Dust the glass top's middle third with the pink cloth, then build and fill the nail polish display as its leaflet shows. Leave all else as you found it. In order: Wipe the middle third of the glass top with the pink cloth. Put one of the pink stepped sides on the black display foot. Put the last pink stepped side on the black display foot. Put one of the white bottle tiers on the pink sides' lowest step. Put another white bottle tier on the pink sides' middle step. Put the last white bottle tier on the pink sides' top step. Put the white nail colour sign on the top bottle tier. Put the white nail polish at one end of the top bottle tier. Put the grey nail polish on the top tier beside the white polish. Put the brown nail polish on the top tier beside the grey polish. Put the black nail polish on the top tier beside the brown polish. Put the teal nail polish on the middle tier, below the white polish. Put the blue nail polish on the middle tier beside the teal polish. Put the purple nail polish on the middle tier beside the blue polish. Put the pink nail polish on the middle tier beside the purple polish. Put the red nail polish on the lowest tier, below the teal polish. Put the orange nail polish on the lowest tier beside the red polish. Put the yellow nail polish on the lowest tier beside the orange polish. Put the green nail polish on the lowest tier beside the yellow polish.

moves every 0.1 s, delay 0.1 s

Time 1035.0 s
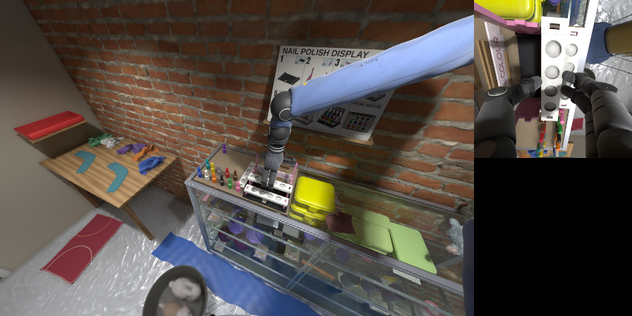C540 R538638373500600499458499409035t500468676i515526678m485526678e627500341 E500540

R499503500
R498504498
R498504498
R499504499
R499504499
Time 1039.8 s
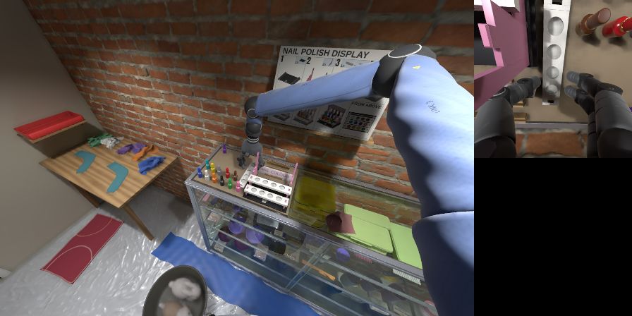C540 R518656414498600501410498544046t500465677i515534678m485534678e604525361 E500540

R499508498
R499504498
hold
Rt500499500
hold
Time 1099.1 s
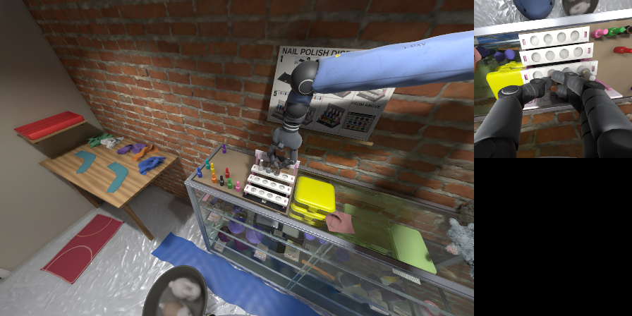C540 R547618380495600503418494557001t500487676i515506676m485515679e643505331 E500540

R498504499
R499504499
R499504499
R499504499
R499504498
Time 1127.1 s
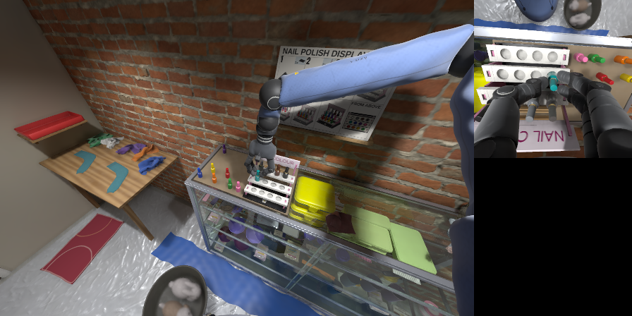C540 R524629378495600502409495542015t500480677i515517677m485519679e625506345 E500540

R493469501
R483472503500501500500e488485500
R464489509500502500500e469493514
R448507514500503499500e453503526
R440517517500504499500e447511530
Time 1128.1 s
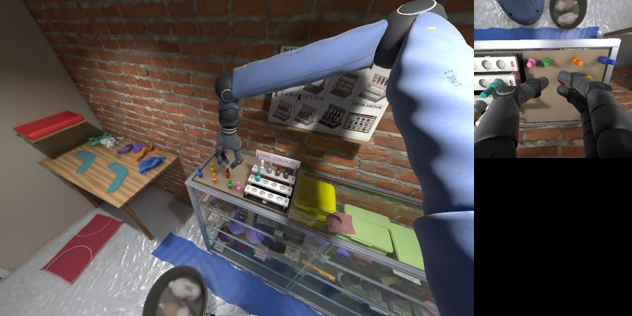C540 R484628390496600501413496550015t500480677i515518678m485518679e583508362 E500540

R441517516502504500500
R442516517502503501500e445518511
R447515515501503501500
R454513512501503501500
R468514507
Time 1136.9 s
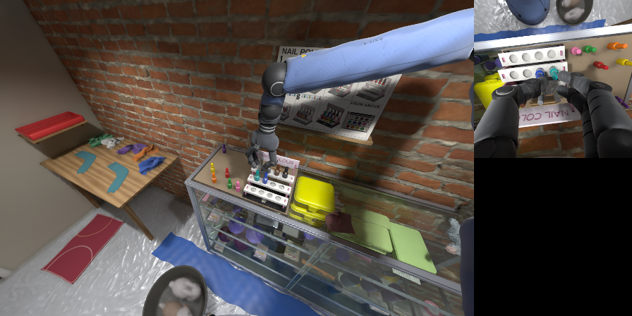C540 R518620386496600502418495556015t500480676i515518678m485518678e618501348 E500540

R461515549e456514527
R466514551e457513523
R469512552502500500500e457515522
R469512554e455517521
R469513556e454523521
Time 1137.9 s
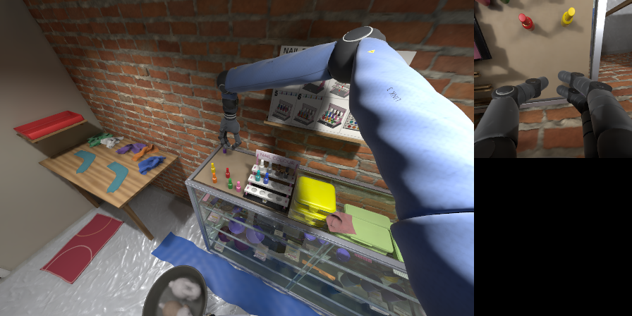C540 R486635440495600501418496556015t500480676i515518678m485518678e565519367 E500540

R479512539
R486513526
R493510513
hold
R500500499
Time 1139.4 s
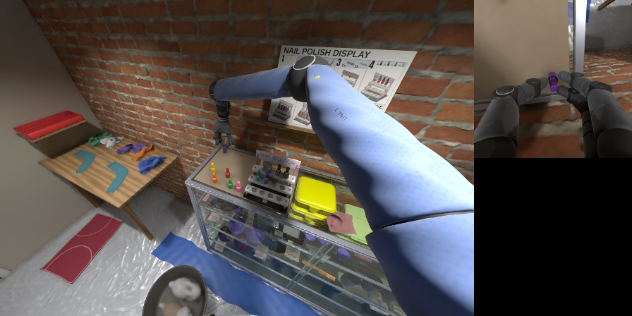C540 R479647455495600504418494556015t500480676i515518678m485518678e551530369 E500540

hold
Rt500504500i500495500m500495500
hold
hold
Rt500499500i500499500m500499500
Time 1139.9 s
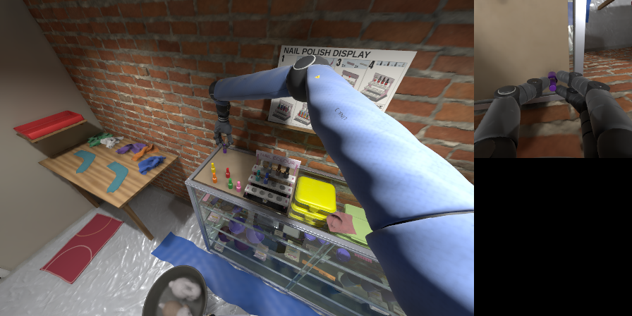C540 R479647455495600504418494556008t500483676i515514678m485514678e551530370 E500540

Rt500502499i500499499m500498499
Rt500505498i500497498m500496498
hold
hold
R499491498t500503499i500499500
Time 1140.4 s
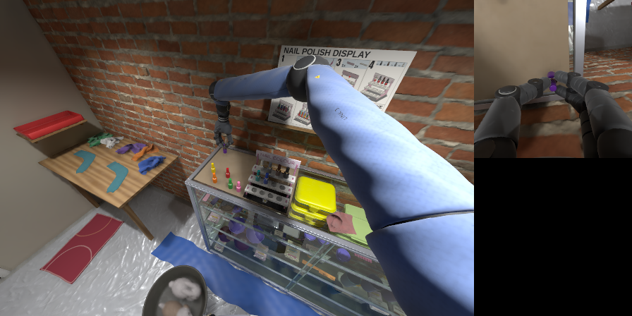C540 R479647455495600504418494556005t500485675i515511676m485514678e551530370 E500540

R499480498m500495498
R502466493
R505456485e509473495
R511456473e523468493
R517465458e538471492
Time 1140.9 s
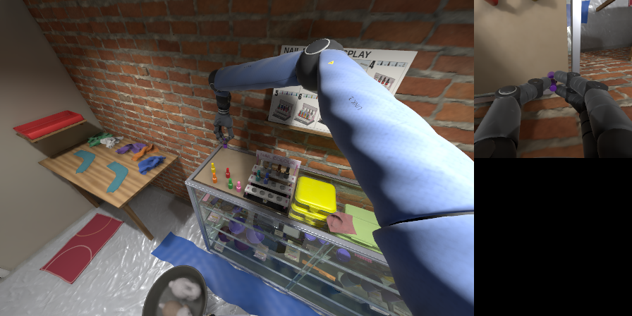C540 R482629447496600504418494556005t500485675i515511676m485514678e559517367 E500540

R522476448
R523483445
R523488443e547487489
R523489443
R522487442
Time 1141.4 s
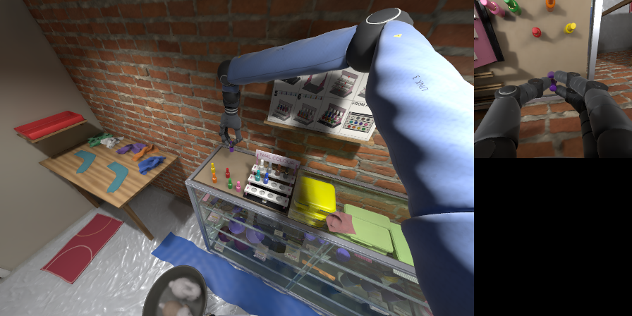C540 R495621419495600505418493556005t500485675i515511676m485514678e586507360 E500540

R522488442e540491486
R523488442e539490484
R524487442e538492483
R524488442e537494483
R523488442e536494482
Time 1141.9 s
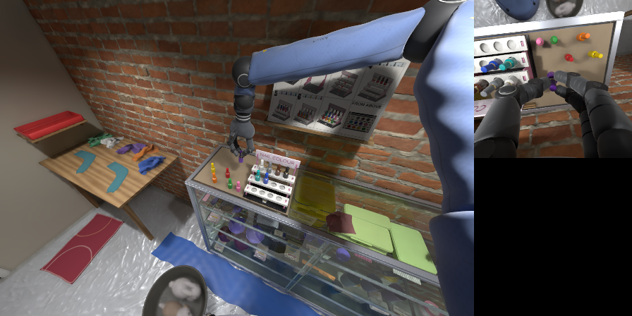C540 R506615393495600505418493556005t500485675i515511676m485514678e608501351 E500540

R526487444e537494480
R531486448e540494476
R539485456e545496472
R547485467e550499467
R550495480e545494465
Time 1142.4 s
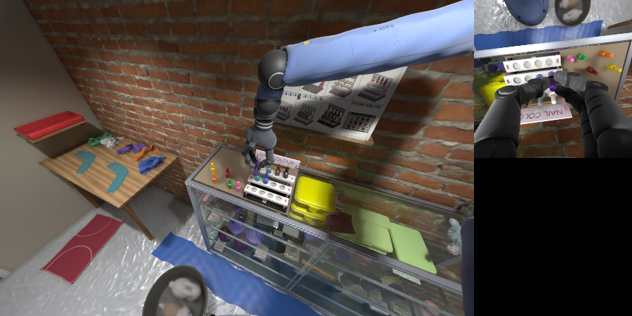C540 R525608369495600505418493556005t500485675i515511676m485514678e631497337 E500540

R546509491e535497471
R534522499e524508485
R520532504e515519498
R509532506
R504527505
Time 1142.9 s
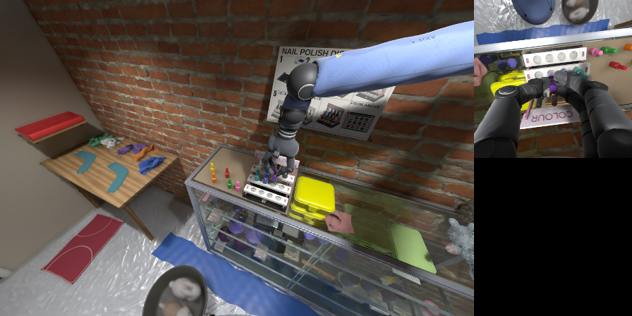C540 R541620369495600503418494556005t500485675i515511676m485514678e641501331 E500540

R501515502
R500505499
hold
hold
hold
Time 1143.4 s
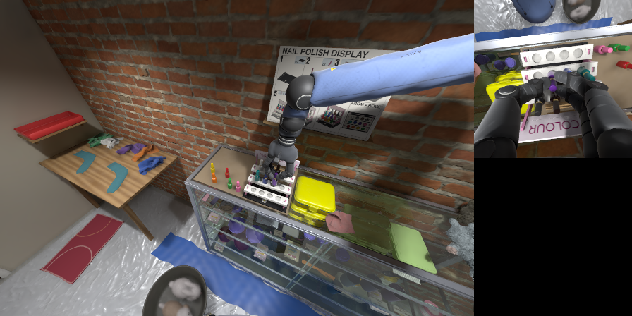C540 R542625370496600504418494556005t500485675i515511676m485514678e641504333 E500540

R499499499
hold
R498500499
R498502500
R497502500500501500500
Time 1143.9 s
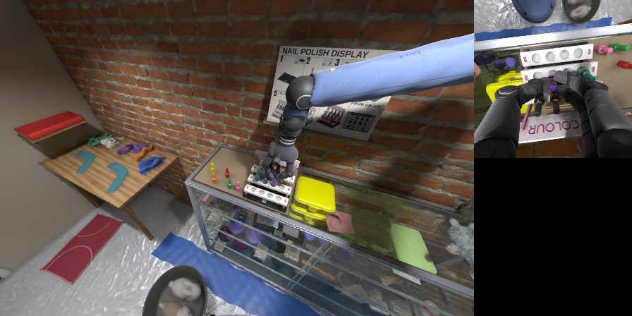C540 R542626370496600504418494556005t500485675i515511676m485514678e641504333 E500540

R497502500
R498502500
R498503499
R498503499
R498503499
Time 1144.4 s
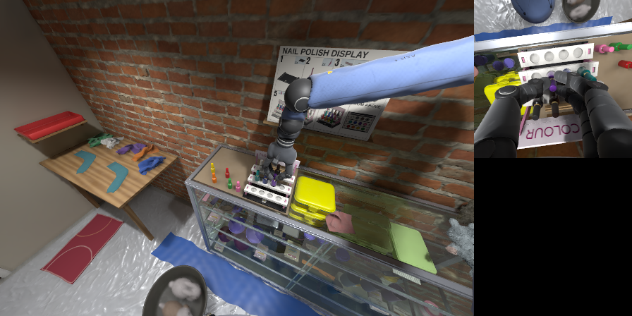C540 R541628370496600504418494557005t500485675i515511676m485514678e641506334 E500540

R499504499
R499504498
R499504498
R499504498e501502500
hold
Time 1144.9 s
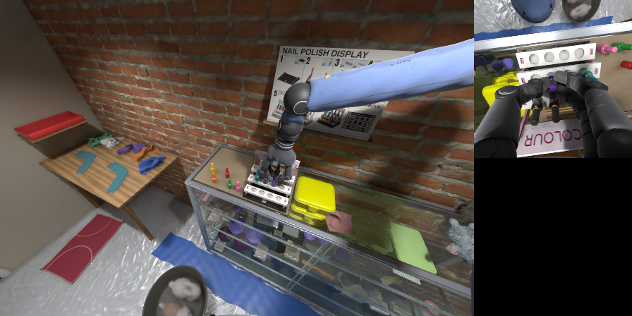C540 R541630370496600504418494557004t500485675i515511676m485514677e640507335 E500540

R498497499e503504499
hold
R499498499
hold
hold
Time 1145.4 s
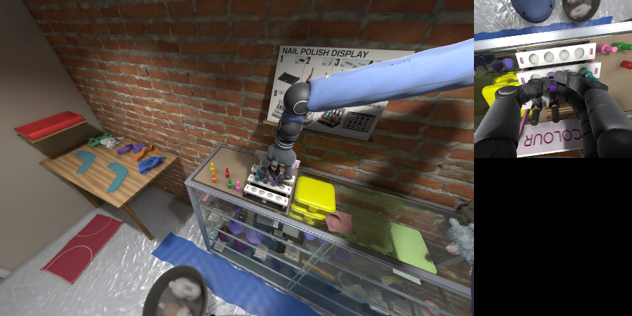C540 R541630370496600504418494557005t500485675i515511676m485514677e641507335 E500540

hold
Rt500502499m500498499
Rt500501500m500499500
Rt500499500i500502500m500501500
Rt500497500i500503500m500502500
hold
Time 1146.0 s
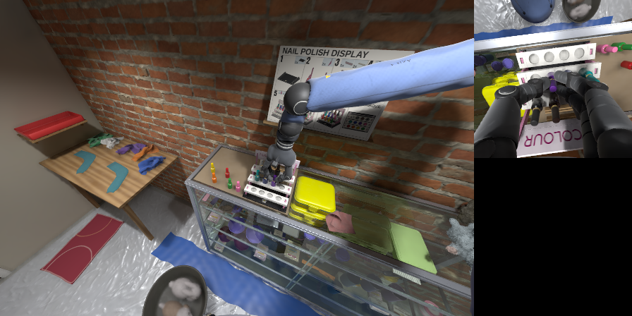C540 R541630370496600504418494557008t500483676i515512676m485515678e641507335 E500540

hold
R498494499i500503501m500501500
R498484499i500504501m500502500
R496474499t500499501
R492467499i500503501
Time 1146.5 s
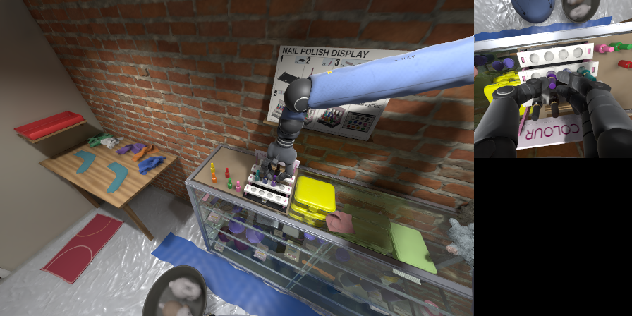C540 R541624370496600504418494557013t500482676i515516677m485517678e641505333 E500540

R480473502t500499501e486484503
R460491505e467491521
R444507508t500499500e452499534
R438514510e448505536
R440516509e449509533
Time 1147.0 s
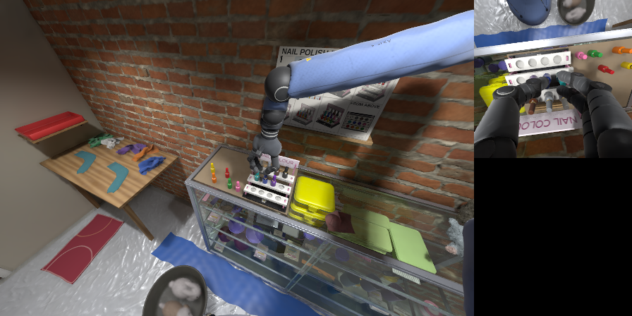C540 R517622374496600503418495557015t500480677i515518678m485518678e622500344 E500540

R447519507500500500500e454513529
R458525504e462518525
R471531502e475522520
R483533500
R493528499
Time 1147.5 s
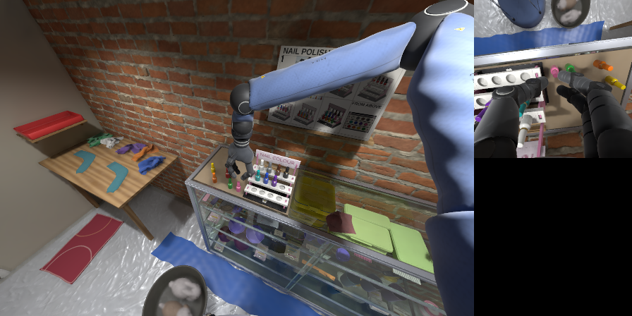C540 R501635377497600502418496557015t500480676i515518678m485518678e602508357 E500540

R498520499
hold
hold
hold
R498499498
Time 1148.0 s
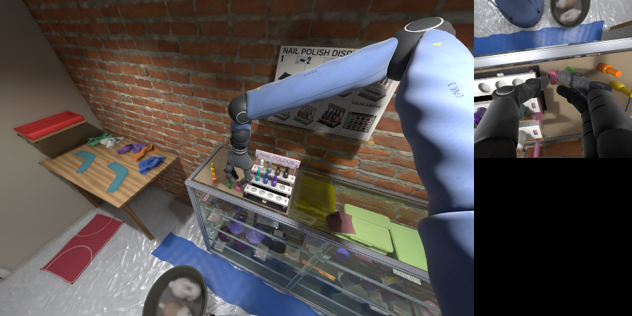C540 R501641377496600503418495557015t500480676i515518678m485518678e602512358 E500540

hold
R499500499
R499505499
R499511499
R499514499500499501500
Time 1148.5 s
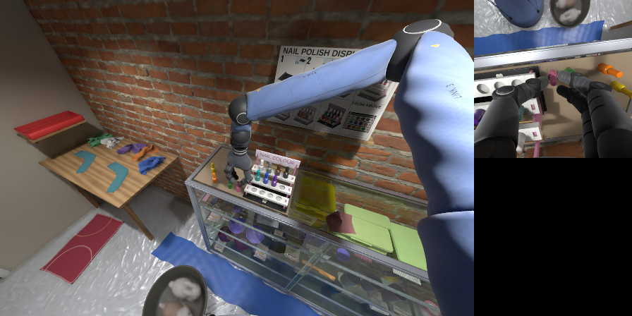C540 R501644377496600503418495557015t500480676i515518678m485518678e601514359 E500540

R499513499e502509502
R499507499e501504501
R499502499
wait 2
Rt500505500i500496500m500496500
hold
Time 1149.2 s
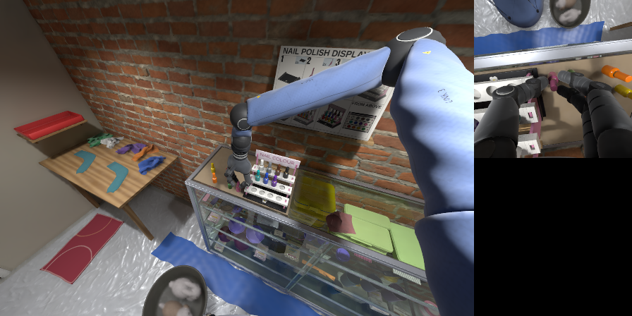C540 R501647377495600503418494556015t500480676i515518678m485518678e602516360 E500540

Rt500505500i500496500
Rt500501500i500499500m500499500
Rt500503498i500498499m500498499
Rt500505498i500497499m500496499
hold
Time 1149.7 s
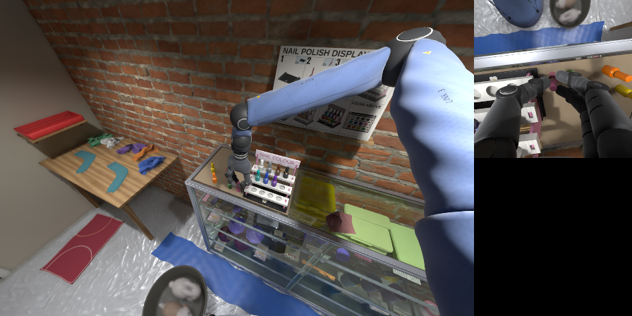C540 R501647377495600503418494556007t500485676i515513677m485515678e602516360 E500540

Ri500497499m500495498
R498494497
R497485494m500494498
R497473489
R500462483
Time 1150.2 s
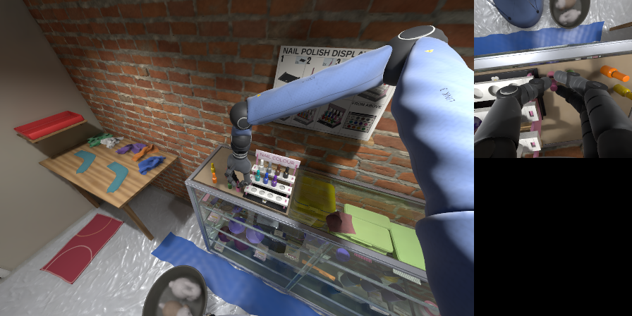C540 R500644375495600503418494556004t500486676i515510676m485515678e602513358 E500540

R509458476e517474484
R522464469e528476479
R534473465e539483476
R542483464e546493474
R548489468e551497471
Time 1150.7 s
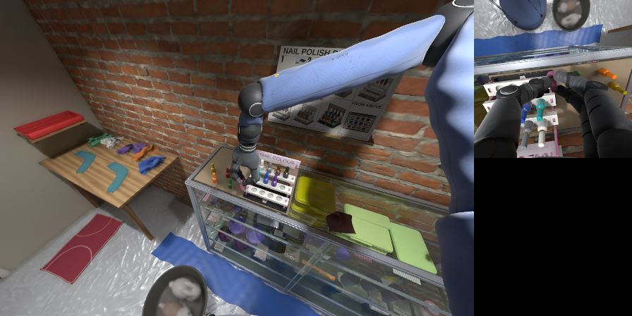C540 R511627362495600504418494556004t500486676i515510676m485515678e619502347 E500540

R551492475e553501468
R552492488e553505466
R552493505e551508465
R549495519e544509468
R542496525
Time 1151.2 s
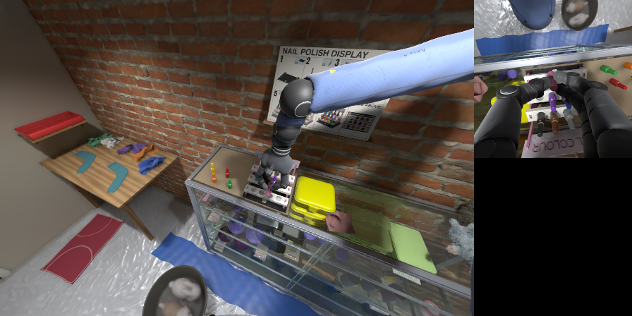C540 R538623356495600504418493556004t500486676i515510676m485515678e644503330 E500540

R533499524
R520505517
R510508510
R502505503
hold
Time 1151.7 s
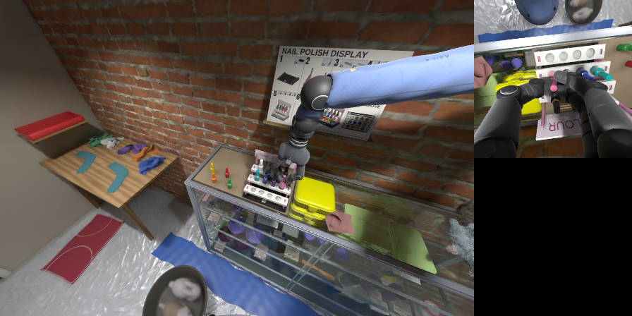C540 R551625366495600503418494556004t500486676i515510676m485515678e650508326 E500540

hold
hold
R499499499
R498501500
R497503500
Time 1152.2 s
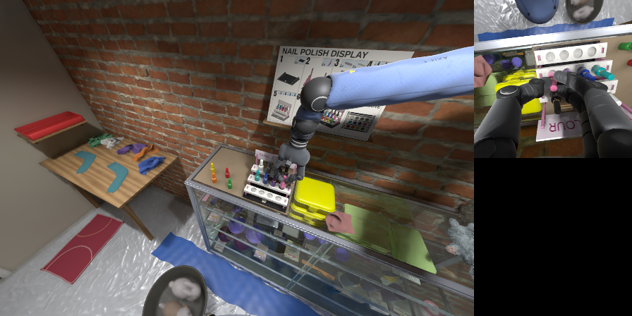C540 R551625366495600503418494556004t500486676i515510676m485515678e650508326 E500540

R497504500
R498504500
R499504499
R499504499
R499504499
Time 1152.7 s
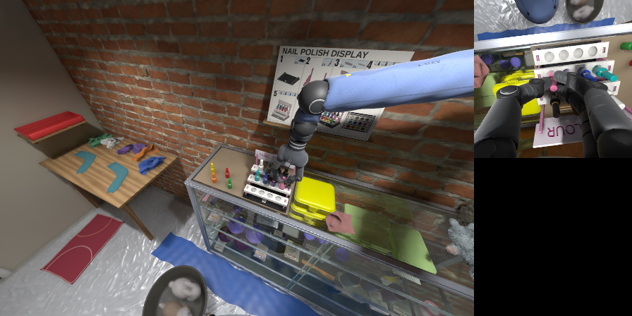C540 R551628366495600503418494556004t500486676i515510676m485515678e650510327 E500540

R498504499e501502500
R498504498
R498503498
R499498499
hold
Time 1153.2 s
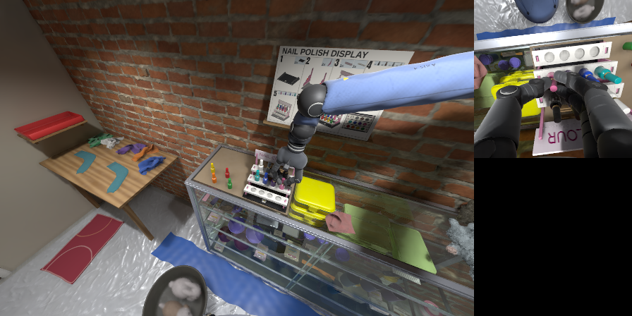C540 R550630366495600503418494556004t500486676i515510676m485515678e650510328 E500540

hold
hold
hold
R498498498
Rt500502500m500496499
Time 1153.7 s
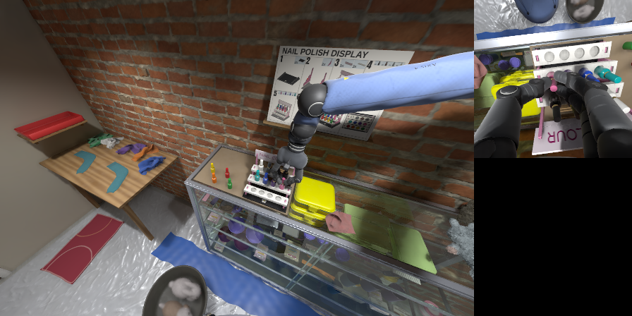C540 R550630366495600503418494556004t500486676i515510676m485515678e650510328 E500540

Rt500501500m500499500
Rt500499500i500501500m500501500
Rt500497500i500503500m500503500
Ri500504500m500503499
hold
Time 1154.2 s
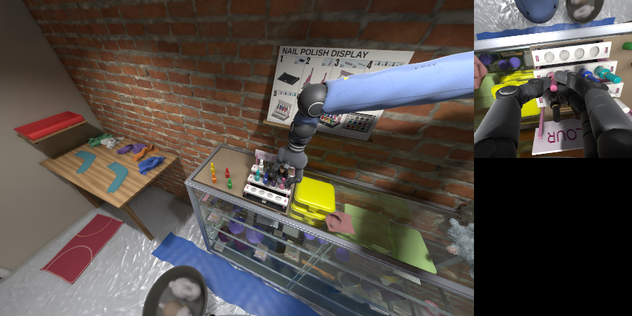C540 R550630366495600503418494556009t500483676i515512676m485517678e650510328 E500540

Rt500498500i500503501m500501500
Rt500498500i500504501
R499495499t500498500
R499485499i500503501
R496475498t500499500
R491468497
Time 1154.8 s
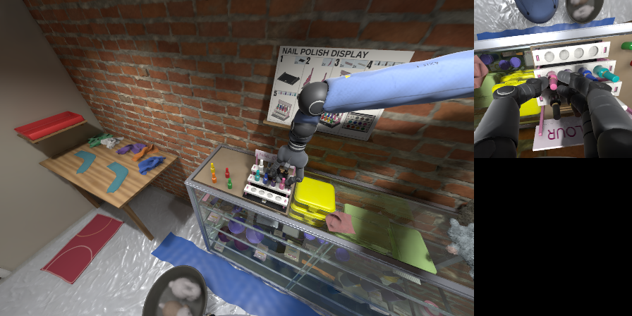C540 R550624366495600503418494556015t500481676i515517678m485519678e650507326 E500540

R479473496500499499500e487483504
R459490495500498499500i500501500e469487522
R443508494499497499500e456496536
R437516496499496500500e450504540
R439516502500496500500e451506537
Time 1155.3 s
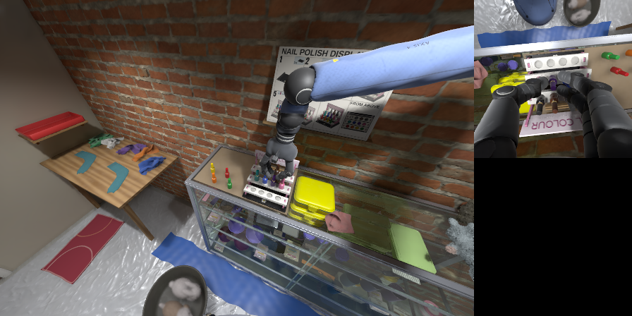C540 R532621365496600503416495554015t500480676i515518678m485518678e631501339 E500540

R444517512500496501500e452509534
R448517524500496501500e454512531
R455516535501496501500e458514526
R459516543501496501500e459516524
R462516547501496501500e461515521
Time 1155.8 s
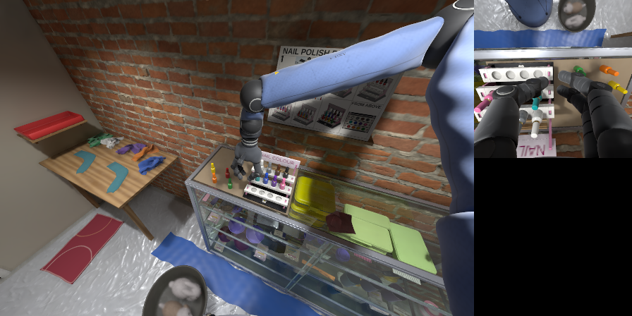C540 R503631379496600501412496547016t500480676i515519678m485518678e605506355 E500540

R463516547501497501500e459517520
R465515544502497500500e462516517
R471513536502497500500e467513513
R480513524
R490511513
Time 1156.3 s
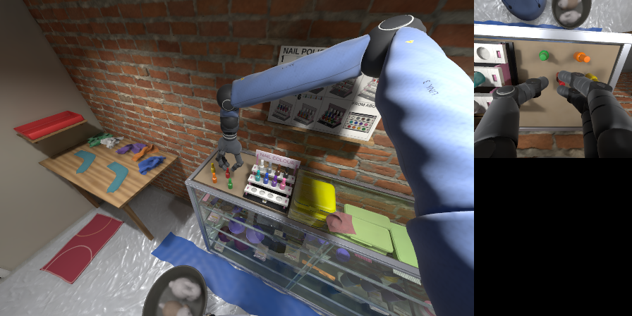C540 R488638398496600501409496542016t500480676i515519678m485518678e586512363 E500540

R497506505
hold
hold
hold
R498505499500499500500
